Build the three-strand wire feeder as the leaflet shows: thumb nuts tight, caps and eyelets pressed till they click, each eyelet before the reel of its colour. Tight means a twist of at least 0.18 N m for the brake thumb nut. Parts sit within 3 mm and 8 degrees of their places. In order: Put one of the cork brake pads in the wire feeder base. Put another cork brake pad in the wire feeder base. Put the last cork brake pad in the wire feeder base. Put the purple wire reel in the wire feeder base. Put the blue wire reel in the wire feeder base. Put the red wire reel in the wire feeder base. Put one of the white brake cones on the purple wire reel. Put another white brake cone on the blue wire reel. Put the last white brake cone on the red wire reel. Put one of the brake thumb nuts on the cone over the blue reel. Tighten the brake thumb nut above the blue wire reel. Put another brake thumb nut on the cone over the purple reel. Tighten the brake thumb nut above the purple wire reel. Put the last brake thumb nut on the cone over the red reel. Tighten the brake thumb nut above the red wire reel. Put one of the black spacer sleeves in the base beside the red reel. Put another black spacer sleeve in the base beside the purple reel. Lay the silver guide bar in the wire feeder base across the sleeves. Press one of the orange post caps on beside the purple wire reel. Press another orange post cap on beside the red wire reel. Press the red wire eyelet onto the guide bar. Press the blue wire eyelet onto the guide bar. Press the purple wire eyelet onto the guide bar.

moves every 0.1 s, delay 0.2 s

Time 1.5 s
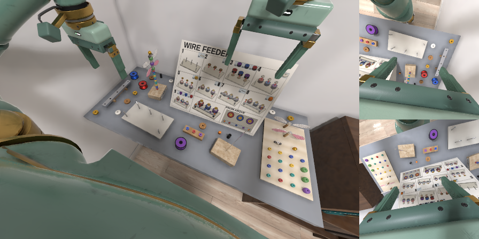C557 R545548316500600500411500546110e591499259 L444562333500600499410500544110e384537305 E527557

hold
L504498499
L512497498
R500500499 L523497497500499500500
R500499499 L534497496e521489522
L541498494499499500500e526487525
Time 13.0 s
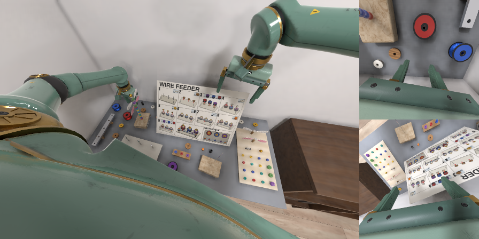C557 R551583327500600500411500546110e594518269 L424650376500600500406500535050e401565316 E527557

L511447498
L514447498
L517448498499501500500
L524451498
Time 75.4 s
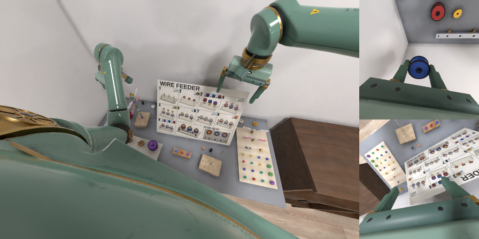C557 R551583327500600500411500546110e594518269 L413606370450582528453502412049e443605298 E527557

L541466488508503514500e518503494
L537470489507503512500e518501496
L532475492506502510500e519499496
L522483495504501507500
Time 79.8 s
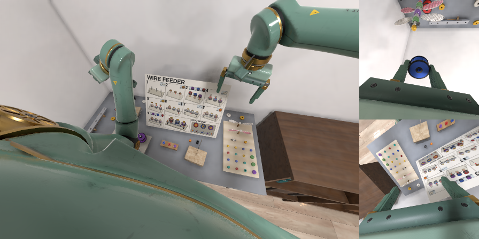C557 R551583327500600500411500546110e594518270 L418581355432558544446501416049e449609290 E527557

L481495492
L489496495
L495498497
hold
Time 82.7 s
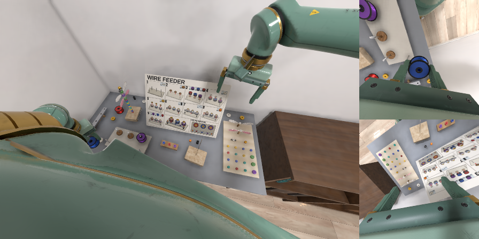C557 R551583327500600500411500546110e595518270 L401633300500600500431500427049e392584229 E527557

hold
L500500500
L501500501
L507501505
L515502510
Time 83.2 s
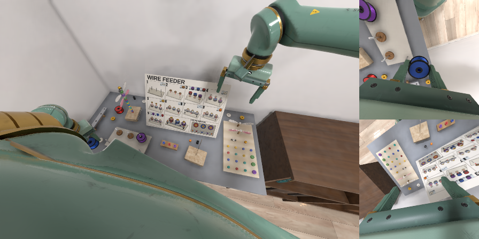C557 R551583327500600500411500546110e594518270 L401633300501600500432500427049e392583228 E527557

L527504518
L538506525e495512536
L543504529e496512545
L544500530e496509550
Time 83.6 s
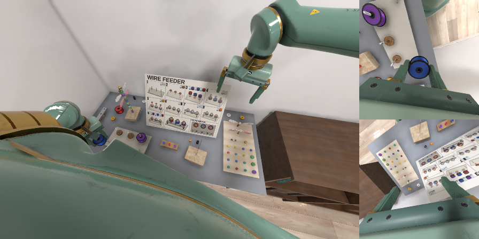C557 R551583327500600500411500546110e595518270 L410635306500600500432500427049e390585235 E527557

L539497526e498505547
L531497521e501504538
L520502514
L512508507
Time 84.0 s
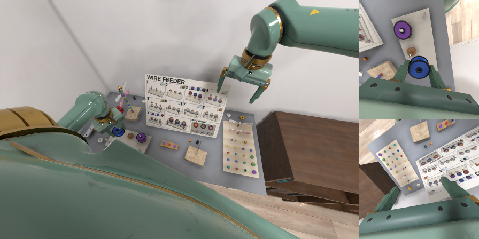C557 R551583327500600500411500546110e594518269 L427636318500600500432499427049e388589255 E527557

L506511503
L501512500
L499507499
L500502499
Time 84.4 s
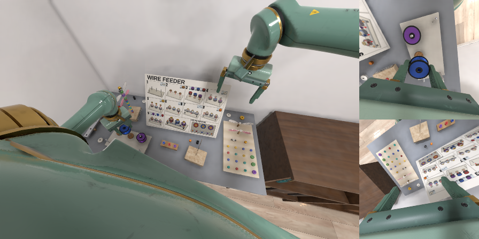C557 R551583327500600500411500546110e594518270 L432639321501600500432500427049e391592261 E527557

hold
hold
L500501500
L501502501
L501502501
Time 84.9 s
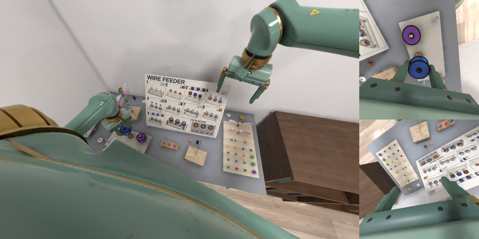C557 R551583327500600500411500546110e594518269 L432641321501600500432500427049e392593260 E527557

L501502501
L500503500
L500503500
hold
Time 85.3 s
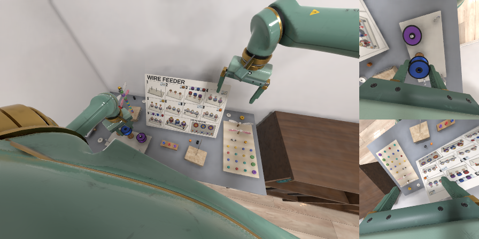C557 R551583327500600500411500546110e594518269 L432642321501600500432500427049e393593260 E527557

hold
hold
L500506499
L499512499
L499521499e512512490
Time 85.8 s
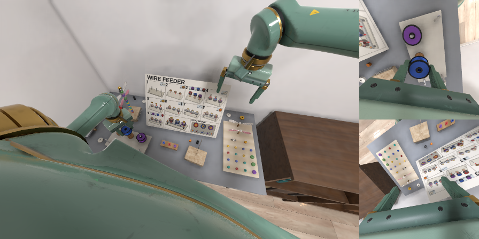C557 R551583327500600500411500546110e594519270 L432643321500600500432500427049e393594261 E527557

L500523499
L501520499
L500514499
L499509500
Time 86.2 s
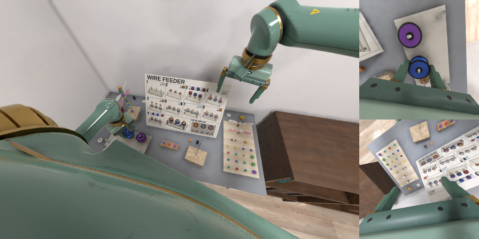C557 R551583327500600500411500546110e594518269 L432651321501600499432500427049e397597257 E527557

L500505500500500500514
L500501499500500500511
L500499499
hold
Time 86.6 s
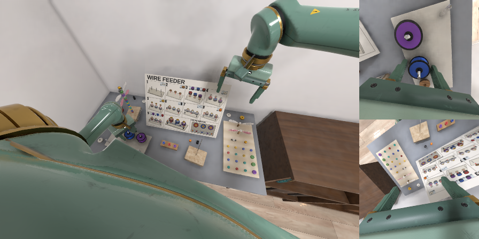C557 R551583327500600500411500546110e594518269 L432655321501600500432500427061e399599256 E527557

hold
hold
L501490499
L500480499
L497479500
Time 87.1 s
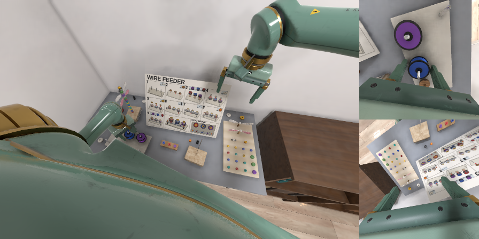C557 R551583327500600500411500546110e594518269 L432654321501600500432500427060e399599256 E527557

L493484502500502500506
L481490506500505500500e492492501
L467495510500508500500e492492498
L456500513500509500500e491491499
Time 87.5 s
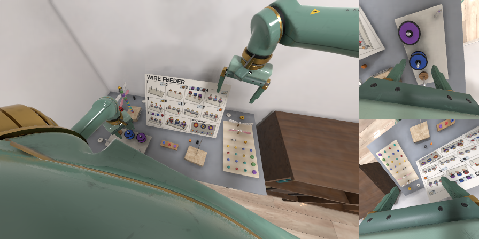C557 R551583327500600500411500546110e594518269 L430646322501600500430501429066e395595258 E527557

L451502517500510500500e491492503
L453502525500511501500e494494514
L460501534500512501500e496495526
L472501544500512500500e500496538
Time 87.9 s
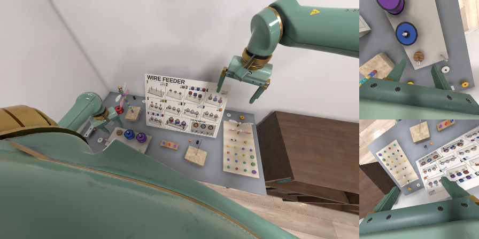C557 R551583327500600500411500546110e595518270 L411646328501600500421501439066e391592258 E527557

L484502550501512500500e506497546
L495502553501511501500e512498550
L503502552501511501500e518498551
L508504546501510501500
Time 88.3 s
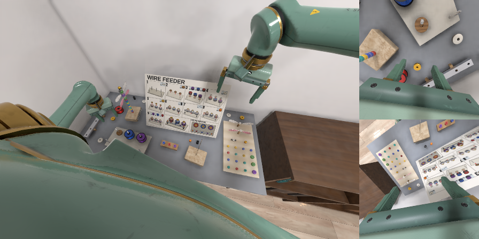C557 R551583327500600500411500546110e595518269 L400648348501600499411501455066e391590273 E527557

L508507537501509501500
L505509523501507501500
L503510511501505501500
L502506504
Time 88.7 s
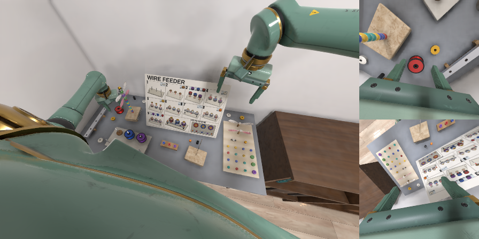C557 R551584327500600500411500546110e594518269 L402651365501600499405500468066e400589293 E527557

hold
L501500500
hold
hold
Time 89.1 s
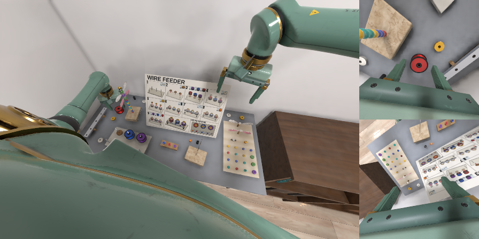C557 R551583327500600500411500546110e594518270 L403653367500600499404500471066e402590296 E527557

hold
L499503501
L498508502500500499500
L498512502
L499513500
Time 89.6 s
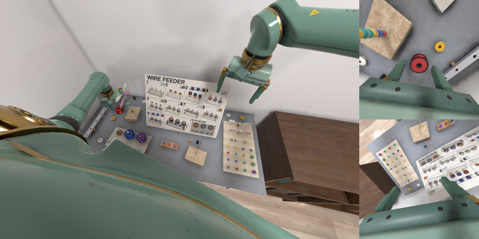C557 R551583327500600500411500546110e594519270 L403654367500600499404500471066e403590296 E527557

L500509499
L500505500
L500503501
L500502500
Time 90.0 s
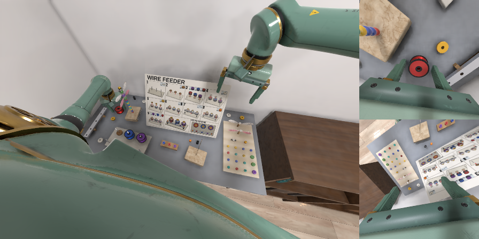C557 R551584327500600500411500546110e594519269 L402659368501600499404500471066e405590297 E527557

hold
hold
L500499500501500500460
L500499500501500500460
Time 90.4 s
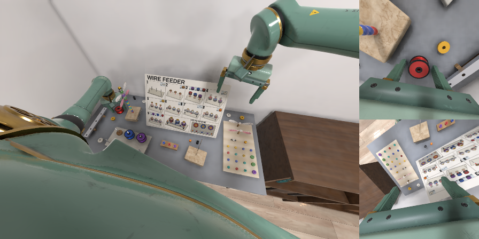C557 R551584327500600500411500546110e594519269 L402660368501600499404500471066e405591298 E527557

L500500500500500500460
L500500500500500500490
L500498500500500500490
L501493499500500500490
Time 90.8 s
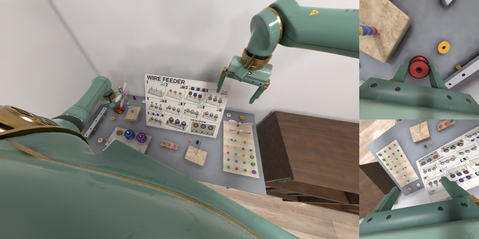C557 R551584327500600500411500546110e594519270 L402660368501600500404501471049e405591297 E527557

L500485499
L498477494
L495472487
L491475476499502500500
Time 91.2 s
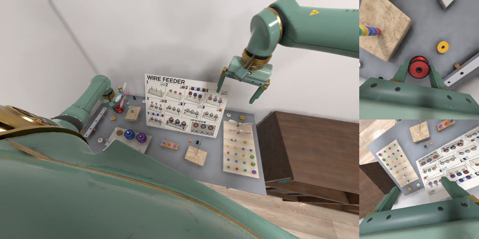C557 R551584327500600500411500546110e594519269 L402657368500600500404501471049e404590296 E527557

L487480467
L485485461499502499500e477496462
L485487459500503499500e481497460
L490487463499502500500e485496465
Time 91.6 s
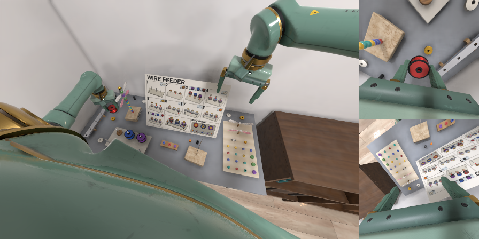C557 R551584327500600500411500546110e594519269 L399647359500600500404500473049e394588286 E527557

L498486470499501500500e488494474
L511487473499500500500e491495478
L522489474499499500500e494496480
L531493472499498500500e497499481
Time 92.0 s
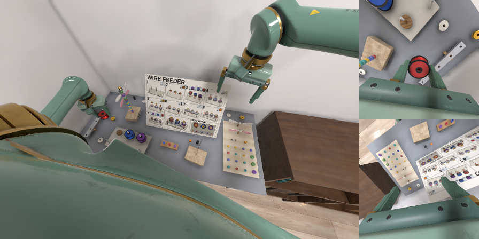C557 R551583327500600500411500546110e595518270 L395640343501600501403501475049e387586271 E527557

L535498471499497500500
L532503474500497499500
L525506480500498499500
L517508487
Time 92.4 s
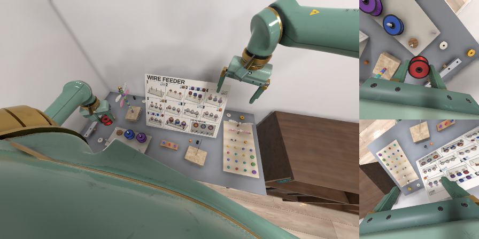C557 R551583327500600500411500546110e594518270 L407637332500600500404500473049e385585263 E527557

L509507493
L504504497
hold
hold
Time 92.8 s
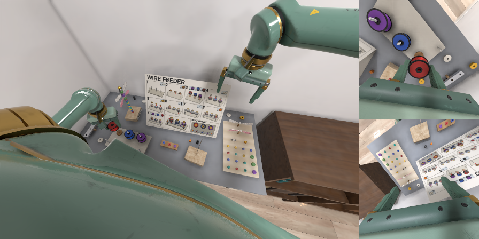C557 R551583327500600500411500546110e594518270 L414640326500600500404500471049e387587259 E527557

hold
L499501500
L498502501
L499502501500499500500
L499502501
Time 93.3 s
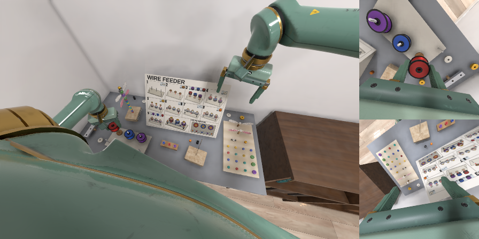C557 R551583327500600500411500546110e594518269 L415641325500600500404500471049e387587259 E527557

L500502501500500500500e504504500
L500502501
hold
hold
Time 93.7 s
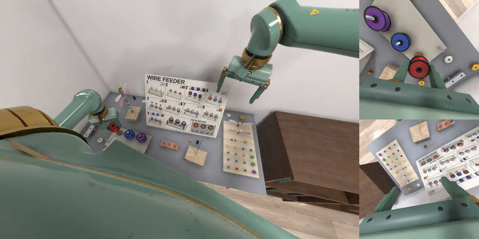C557 R551583327500600500411500546110e594518270 L414642326501600500404500471049e388588259 E527557

hold
L500504499
L500510499
L501517500
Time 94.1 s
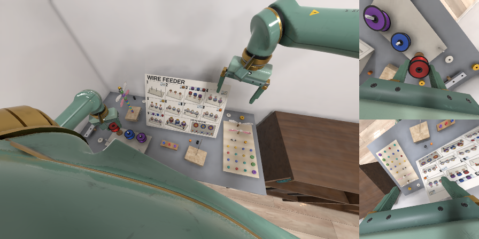C557 R551584327500600500411500546110e594519270 L414643326500600500404500471049e388589259 E527557

L501522500
L500521500
L499515500
L500509500
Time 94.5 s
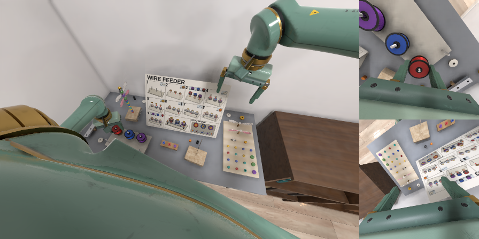C557 R551584327500600500411500546110e594519270 L414651326501600500404500471049e391592258 E527557

L500505500500500500514
L500501500500500500511
hold
hold
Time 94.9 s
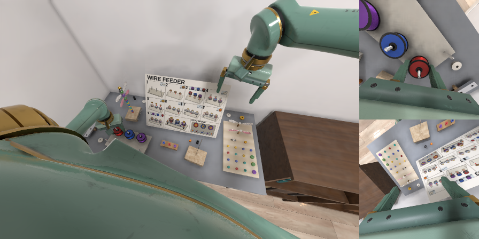C557 R551583327500600500411500546110e594519270 L414655326500600500404500471049e393594258 E527557

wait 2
L500491499e499499500
L500482499e495495500
L500475500501502500500e491491500
L500471501503505501500
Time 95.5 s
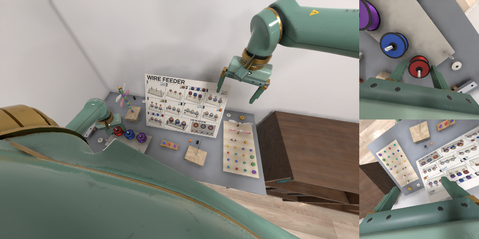C557 R551584327500600500411500546110e594519269 L414654326501600500404500471060e393594257 E527557

L500465502506510501500
L501460504508513501500
L501457507508515501500e488486500
L500456511508515501500e490488504
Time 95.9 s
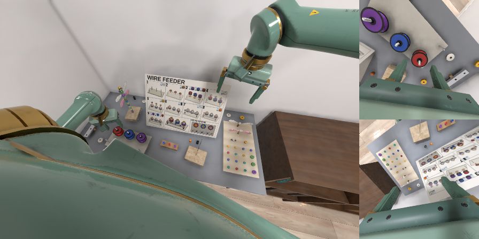C557 R551584327500600500411500546110e594519269 L414641327500600505402501478060e388589256 E527557

L500457516509515501500e491489507
L500458519509515500500e492489510
L500458519509515499500e493490511
L501457518509515499500e494490512
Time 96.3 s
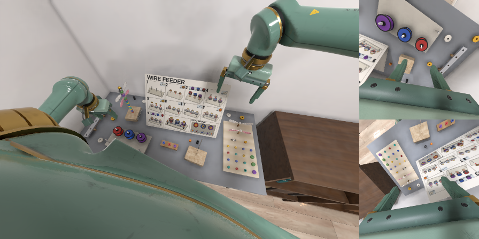C557 R551583327500600500411500546110e594518270 L414622331501598518400501501060e383583257 E527557

L501457518509515498500e495491513
L501458517509515498500e496492514
L501462515508513498500e496492513
L501468512506511498500e497493512
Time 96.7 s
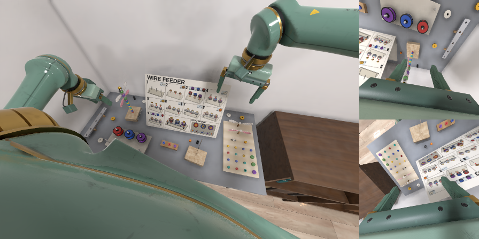C557 R551583327500600500411500546110e594518270 L415604339508595530403501524060e381578262 E527557

L500477509504508498500
L500486506503505498500
L501494503
hold
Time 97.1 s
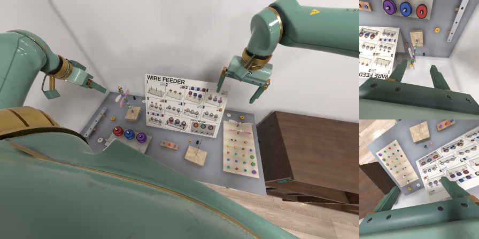C557 R551583327500600500411500546110e594518270 L415590344517591537408501540060e379575267 E527557

L500499499
hold
B500501499
L500500500 B500506490
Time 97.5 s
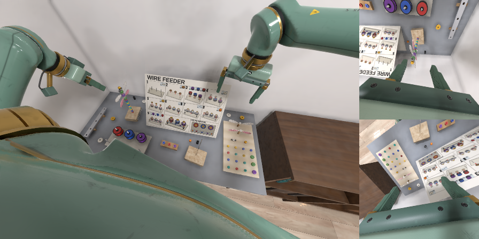C557 R551583327500600500411500546110e594518269 L415588345518591538409501541060e379575268 E527557

B501515473
B502525456
B503531445
B504533441
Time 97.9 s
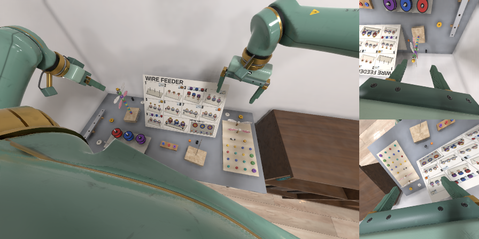C557 R551583327500600500411500546110e594518270 L415588345518591538409501541060e379575269 E527557

B503531446
B502524457
B501514474
hold
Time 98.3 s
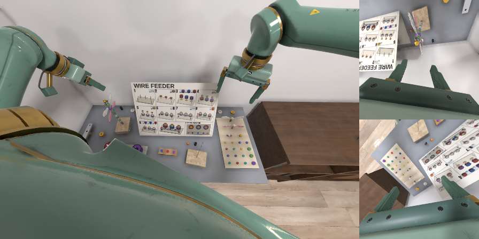C557 R551583327500600500411500546110e595518269 L415588345518591538409501541060e379575268 E527557

hold
hold
hold
hold
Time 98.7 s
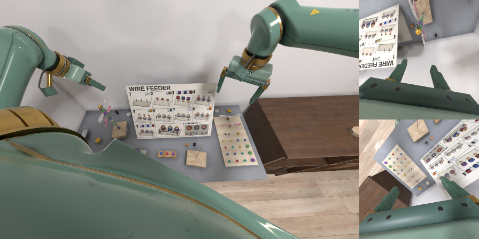C557 R551583327500600500411500546110e594518270 L415588345518591538409501541060e379575268 E527557

L497492497501502499484
L493486494503505499500
L487490495504507498500
L481498499503507498500
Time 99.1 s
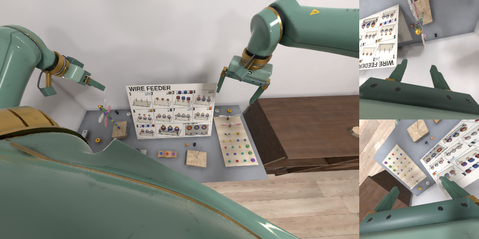C557 R551583327500600500411500546110e595518269 L415587345519590538409501542052e379575268 E527557

L477503503503506498500
L478507505504506498500
L482515504504507498500e515522498
L486525503504508498500
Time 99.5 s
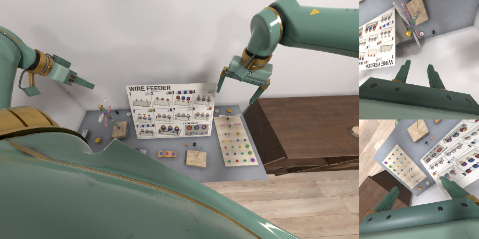C557 R551583327500600500411500546110e595518269 L407585344526588540414502551044e381578264 E527557

L490538503505510497500
L492547502506512496500e534536499
L493552501506513495500e537535503
L494554501506513495500e535528507
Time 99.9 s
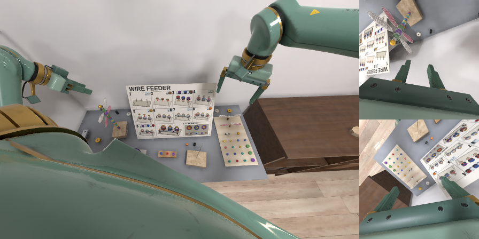C557 R551583327500600500411500546110e594518270 L400596346535584542422501562044e389590263 E527557

L496554501506513495500e531521510
L499553501505513494500e526515514
L504552501505513494500e521511517
L508550503505513494500e517507520
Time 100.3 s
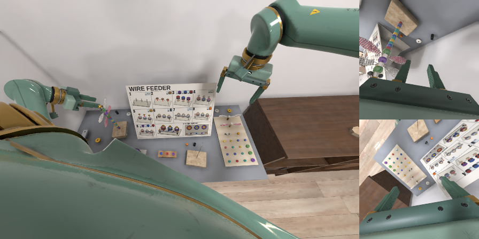C557 R551583327500600500411500546110e594518269 L398619347551576541436501577044e404602266 E527557

L512543504504512495500e514503521
L513533506503509496500e510500521
L512521506501506497500
L510511504501504499500
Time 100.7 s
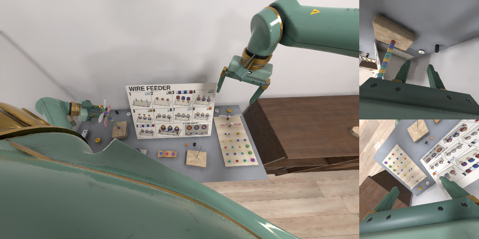C557 R551583327500600500411500546110e595518269 L401641348566567534453501588044e412605275 E527557

L505504502
hold
hold
hold
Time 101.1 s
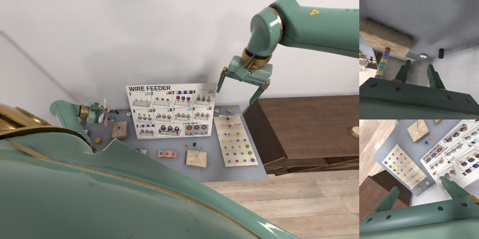C557 R551583327500600500411500546110e594518269 L405648350570565531459501591044e414605279 E527557

L499498501500500500500
L497494503502501500500e487495495
L496489506504501500500e475490488
L497489506504501500500e467485484
